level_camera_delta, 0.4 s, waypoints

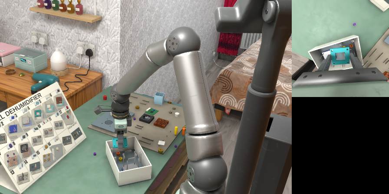R -70 791 1081, 0 100 0, -14 0 99, 59. Base. Camera 921, 2 47 88, 100 -5 0

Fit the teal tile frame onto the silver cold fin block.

R547505450499479499491 B500500500
